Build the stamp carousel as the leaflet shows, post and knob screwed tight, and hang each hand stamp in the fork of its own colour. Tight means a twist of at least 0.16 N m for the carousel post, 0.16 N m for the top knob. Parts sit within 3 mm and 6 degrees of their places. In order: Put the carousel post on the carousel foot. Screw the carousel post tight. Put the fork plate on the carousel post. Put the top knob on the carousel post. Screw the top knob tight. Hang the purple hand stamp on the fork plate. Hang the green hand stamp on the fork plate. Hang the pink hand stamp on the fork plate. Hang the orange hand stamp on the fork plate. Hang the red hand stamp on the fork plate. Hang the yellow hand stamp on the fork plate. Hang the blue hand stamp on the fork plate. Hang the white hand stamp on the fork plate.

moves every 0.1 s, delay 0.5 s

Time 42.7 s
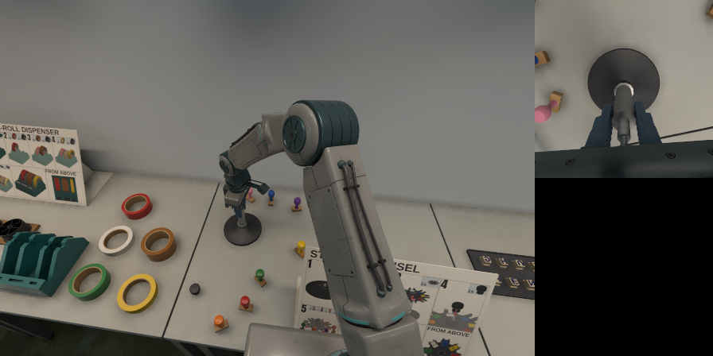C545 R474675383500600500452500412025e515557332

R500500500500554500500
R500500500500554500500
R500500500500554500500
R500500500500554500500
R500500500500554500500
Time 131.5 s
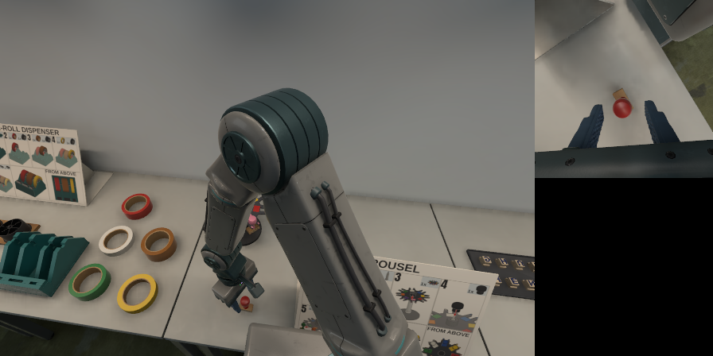C545 R481683314516598488440500420050e498542308

R500505501
R500506500
R500506500
R500505500
R500503500
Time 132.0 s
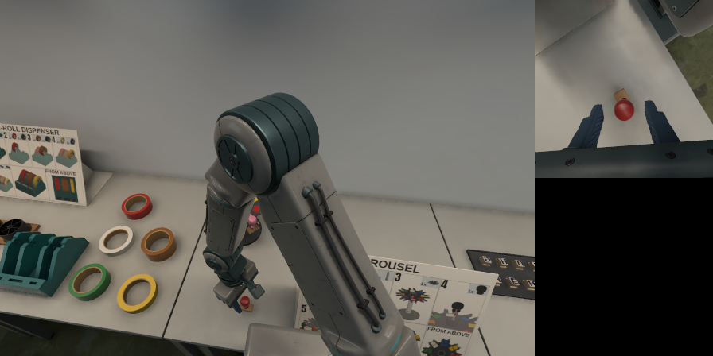C545 R481686314516598488440500420050e496544310

hold
hold
R501500500500500500460
R501500500500500500460
R500500500500500500460
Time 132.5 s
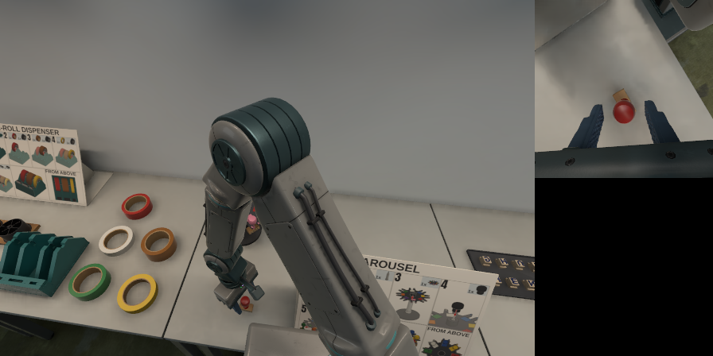C545 R481688314516598488441500420050e494546311

R500500500500500500490
R500500500500500500490
R500500500500500500490
hold
hold
hold
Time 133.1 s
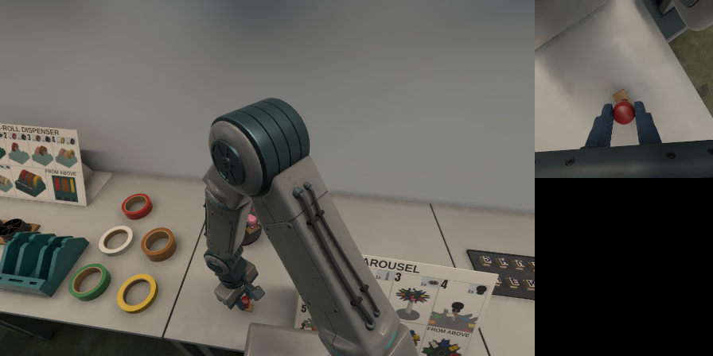C545 R481689315516598488441500420026e494546311

hold
R500491500
R501481501500501500500
R504476507500506500500
R507476516499512500500
R511479530499522500500
R515482540500531500500
R517484544500536500500
R518484545500537500500
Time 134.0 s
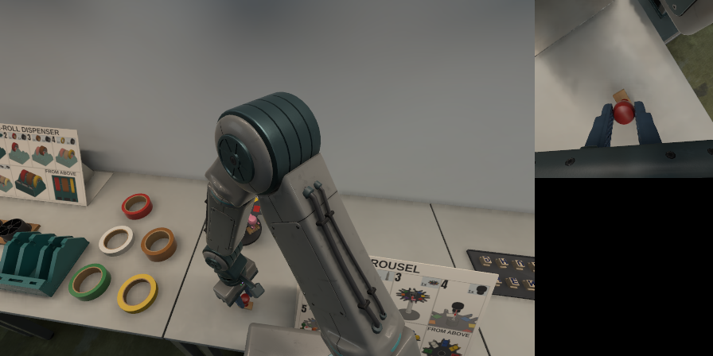C545 R482681317516598488436500423026e499542309

R517484546500537500500
R517485546500537500500
R517486547500537500500
R517486548501537500500
R517487548501536500500
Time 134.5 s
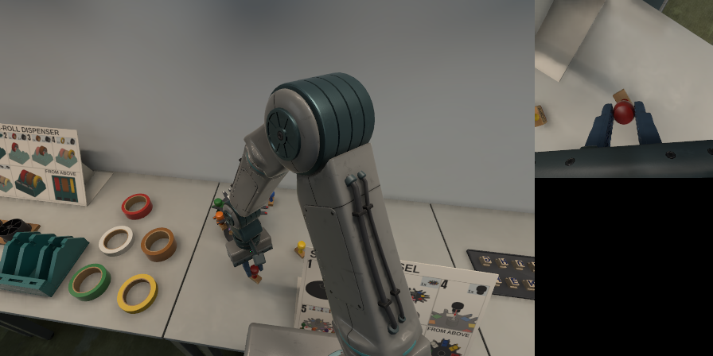C545 R490672338506598480404500472026e513538312

R516489547500533500500
R512493545500524500500
R508498539500515500500
R504502527501507500500
R502503516501503500500
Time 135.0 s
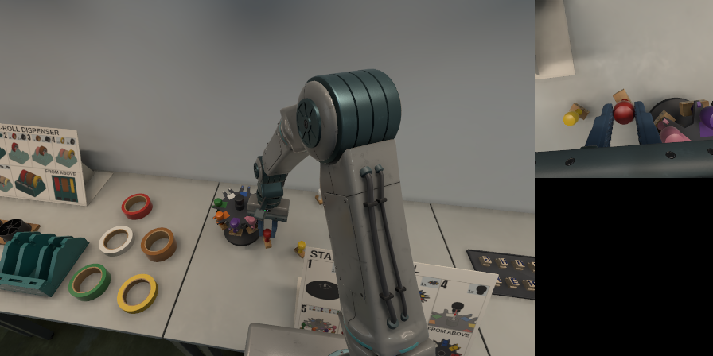C545 R498665360494598481405500532026e521540317

R501501508
hold
hold
hold
R493500500
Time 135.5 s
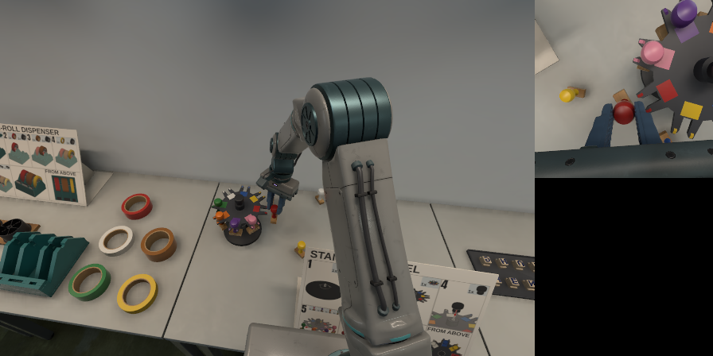C545 R503664378489598483417500556026e522546324

R486500501
R482500502
R482500502
R484501502
R487503501
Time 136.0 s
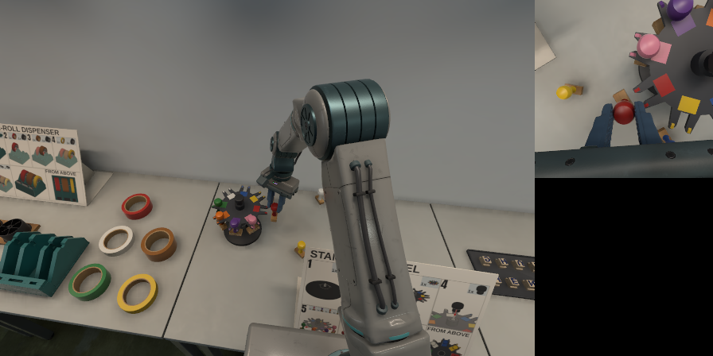C545 R502664378489598484417500556026e522546325

R491505501
R495505501
R498504501
hold
R500501500
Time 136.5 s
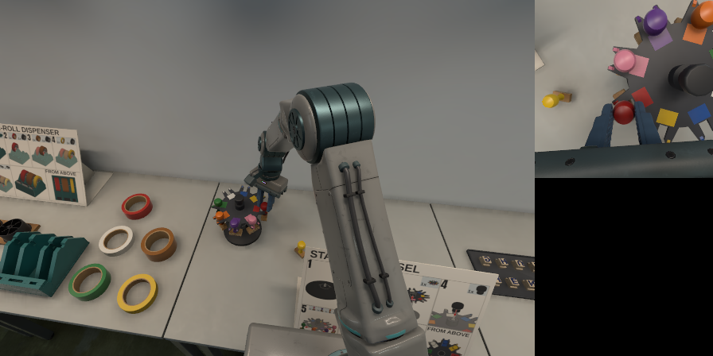C545 R493665379489598483417500556026e517548326

hold
hold
hold
R500500499500500500514
hold
R500500500
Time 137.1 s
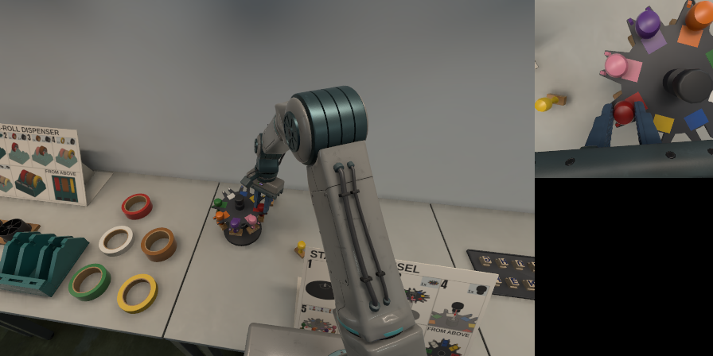C545 R492666380489598484417500556026e517549326

hold
hold
hold
hold
hold
R500490500
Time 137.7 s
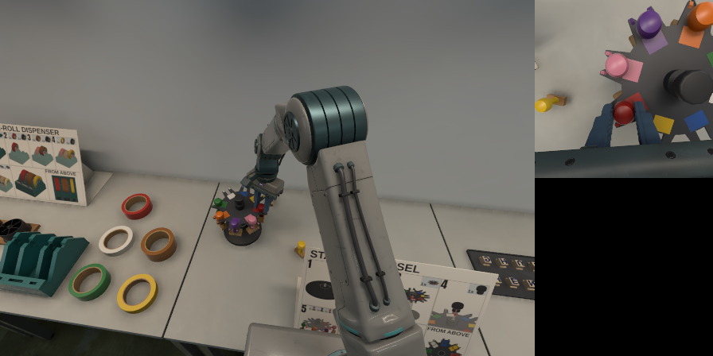C545 R492666380489598484417500556040e517549326

R501481500
R506476497501499499500
R512479493502499499510
R525490485503499498500
R537504478504498497500
R541518475505498496500
R539528475506498496500
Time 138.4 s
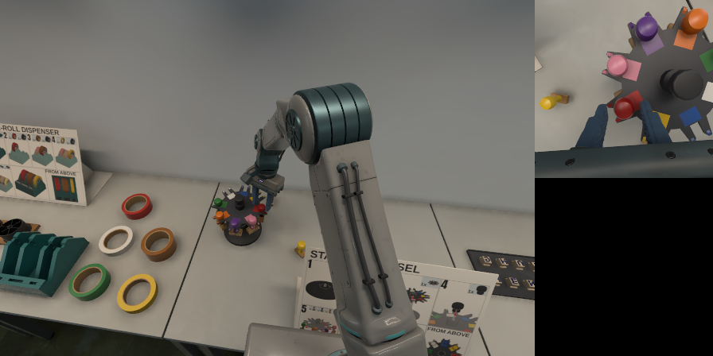C545 R493660379489598484417500555040e517546323

R537533475506497496500
R536534476506497496500
R532533479505498497500
R526530483504499498500
R515522490
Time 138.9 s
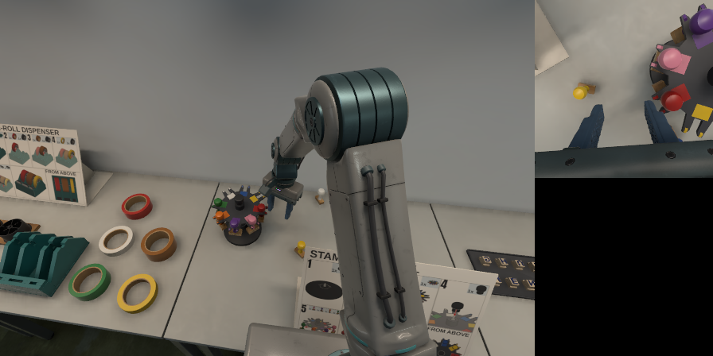C545 R510664369495600492415500553050e523539317

R507515495
R501508498
hold
hold
hold
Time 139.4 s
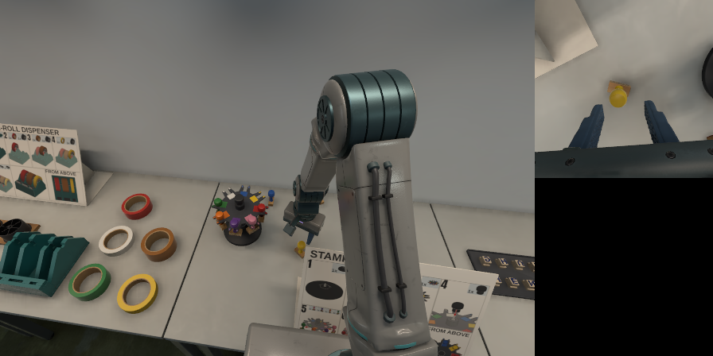C545 R524680359499600500413499550050e527542321

R500501501
R501503500
R501505500
R500506499
R500506500
R500506500
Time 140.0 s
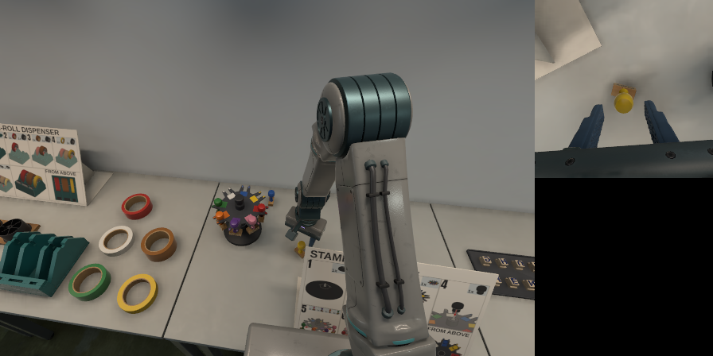C545 R525682359499600500413500550050e527543322

R500506500
R500506499
R500506500
R500506500
R500505500
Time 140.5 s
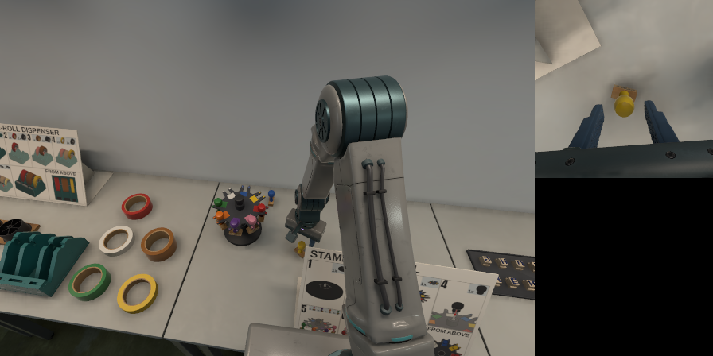C545 R525685358499600500413500550050e527545325

R500503500
hold
hold
hold
R500500499500500499460
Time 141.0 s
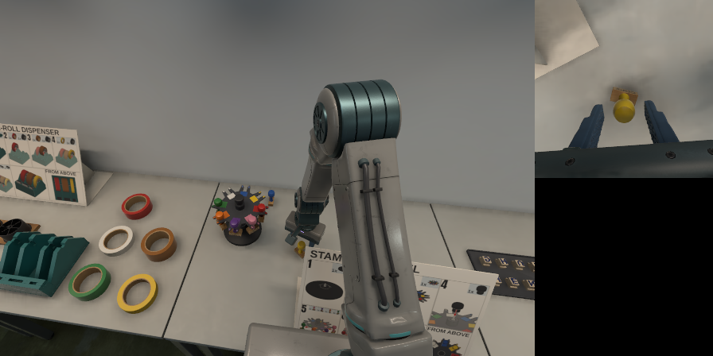C545 R525688358499600500413500550050e527547327

R500500500500500499460
R500500500500500500460
R501500500500500500490
R501500500500500500490
R500500500500500500490
hold
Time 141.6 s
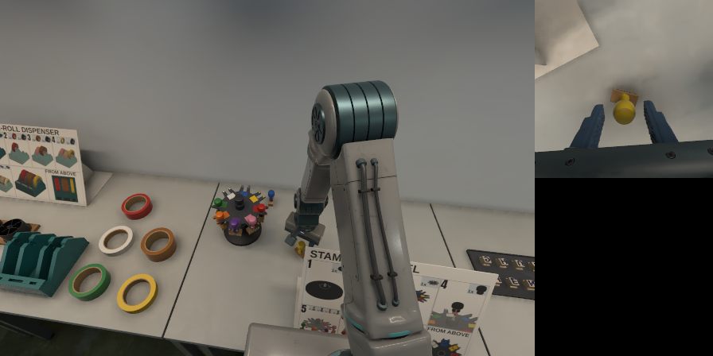C545 R525688358500600500413500550026e526547327

hold
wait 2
R500490500
R499480501
R495474507
R490474516500501500500
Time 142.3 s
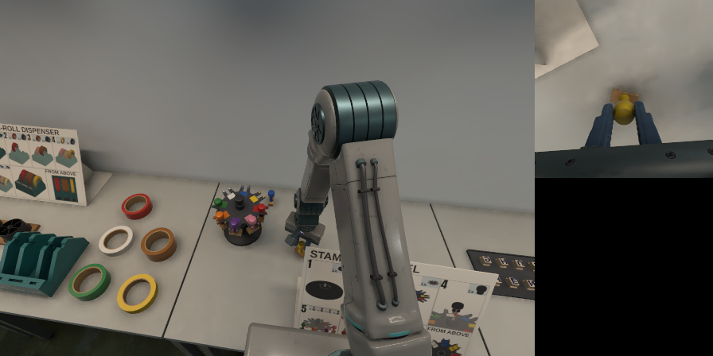C545 R525688358500600500413500550026e526547327

R482476530500502500500
R475478540500503500500
R472480544500503500500
R472480545500503500500
R473480545500502500500
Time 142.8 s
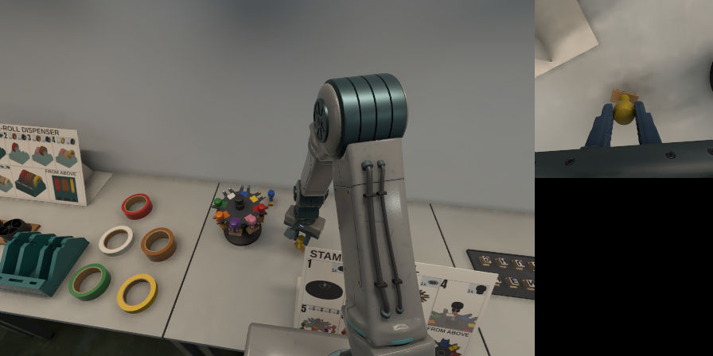C545 R522678363500600500414500551026e525542321

R474482545500502500500
R475487540500502500500
R476492534501502501500
R480495523501501501500
R487498513
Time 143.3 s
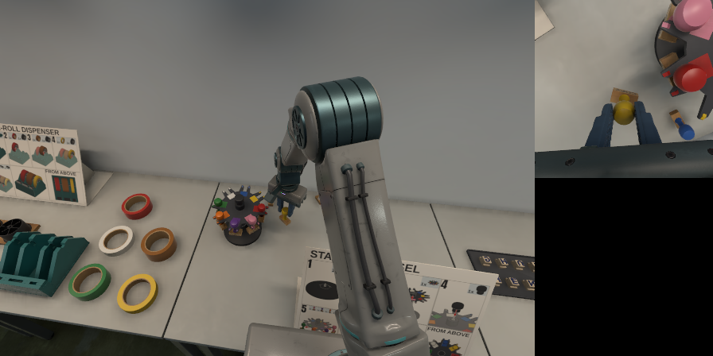C545 R508667386500600499416501555026e517546323

R494499505
R498500501
hold
hold
R495500497
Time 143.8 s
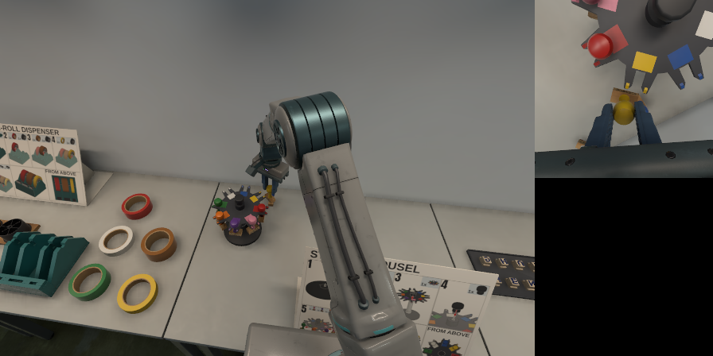C545 R498664399500600500418500557026e512554329

R490500493
R486500490500499500500
R486500489
R487501491
R490502493
R493504495
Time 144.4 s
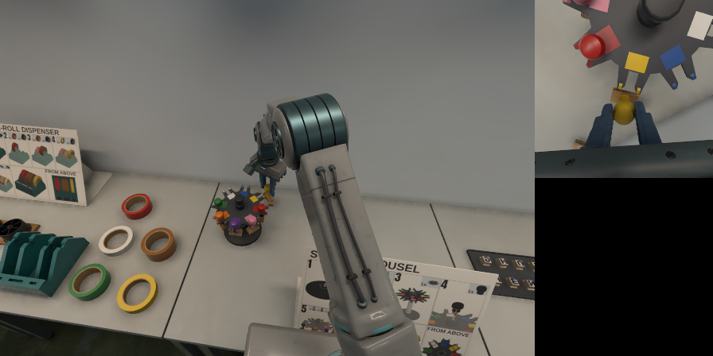C545 R495664398499600500418500557026e511553328

R496504497
R498504499
R500503500
hold
hold
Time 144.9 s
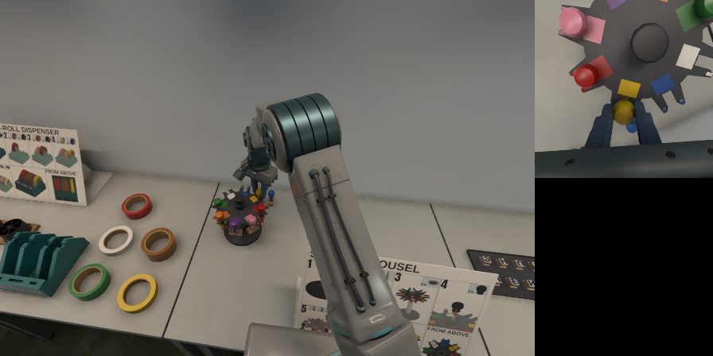C545 R490664394500600500417500556026e508553326

hold
R500500500500500500514
hold
hold
hold
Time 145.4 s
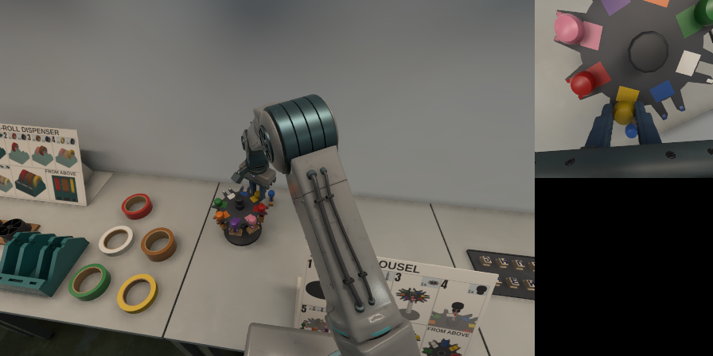C545 R489666394499600500417500556026e508553327

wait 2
R500490500
R501481501
R503478504500499500500
R506485509500497500510
R511501520500495500500
R517517530500494500500
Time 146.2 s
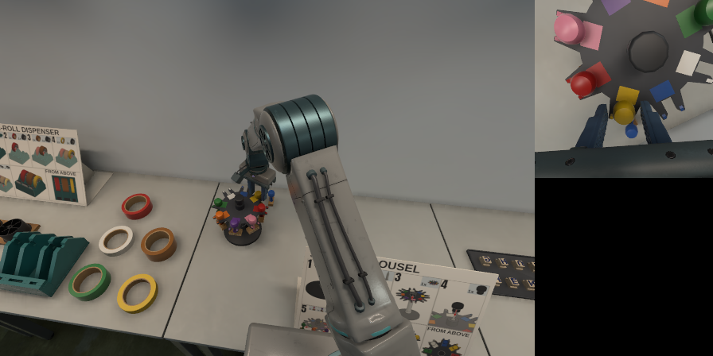C545 R489666394499600500417500556040e508553326

R520532534500493500500
R519539534500492500500
R515540528500493500500
R512536522500494500500
R507527513
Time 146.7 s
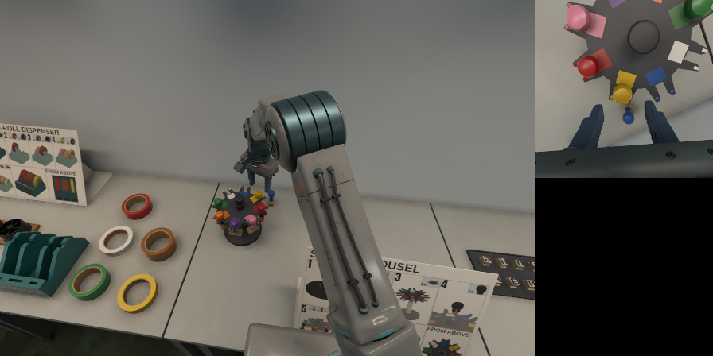C545 R494662402500600500414500551050e511555330

R503517505501499500500
R500507501
R500502500
hold
hold
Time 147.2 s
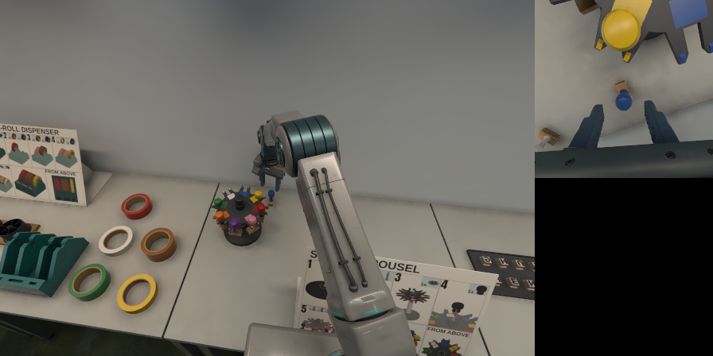C545 R501680415500600499409500541050e515573342

hold
R500502499
R500505499
R500506499
R500506500
R500505500
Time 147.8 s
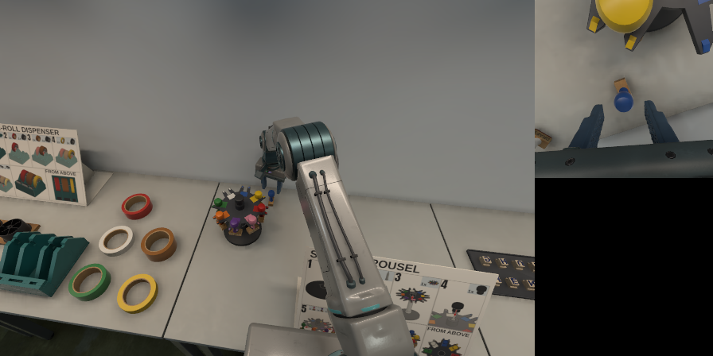C545 R501682415500600500409500541050e515575343

R500505500
R499505500
R500506500
R500506500
R500506499
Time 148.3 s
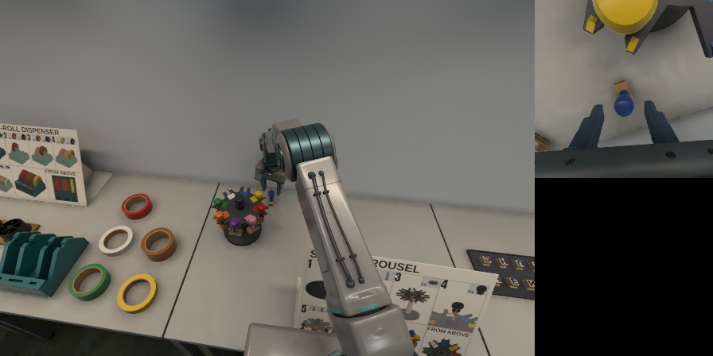C545 R501685415500600500409500541050e514576344

R500504499
hold
hold
R500500500
hold
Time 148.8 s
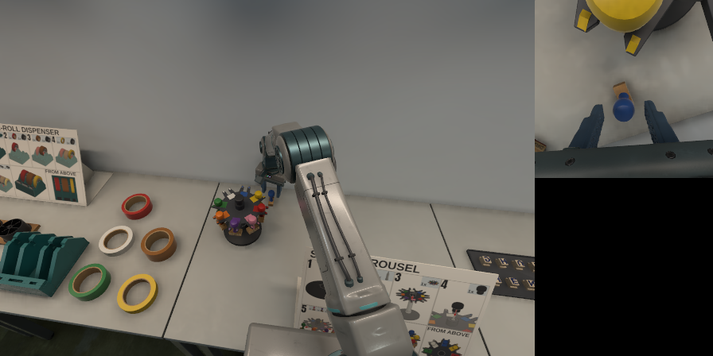C545 R501688415500600500409500541050e514578344

R500500500500500500460
R500500500500500500460
R500500500500500500465
hold
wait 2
R500491500500499500500
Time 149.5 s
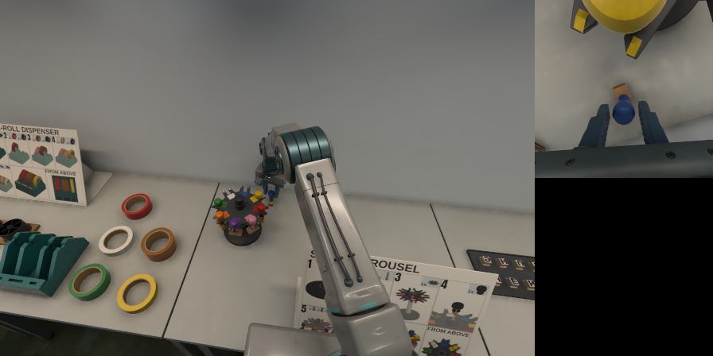C545 R501689415500600500409500541025e514578345

R500482500500496500500
R497474499500488500500
R493473499500479500500
R489477499500470500500
R486482498500465500500
R484484498500463500500
R483482498500463500500
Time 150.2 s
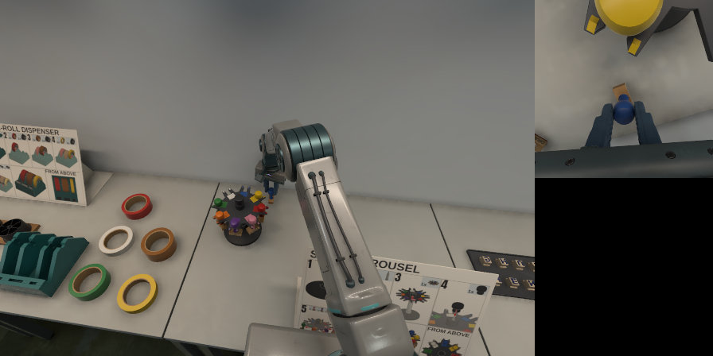C545 R500681415500600500404500529025e515574343

R484482499500463500500
R484483499499463500500
R484485500499463500500
R484486500500464500500
R484490498500467500500
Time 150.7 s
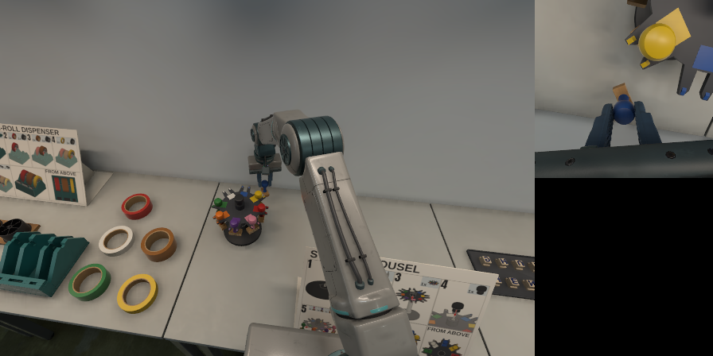C545 R492671414500600500406500466025e517569341

R483493497500473500500
R484497495500483500500
R487500495500492500500
R494500496500497500500
R498500499
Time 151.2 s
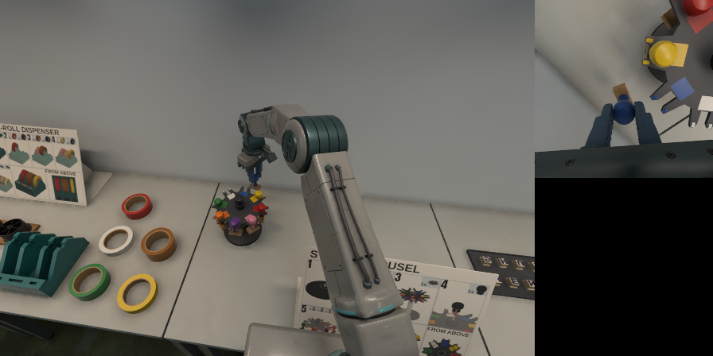C545 R484664413500600499441500419025e517569341

hold
hold
R500500493
R499500487500499500500
R498499483
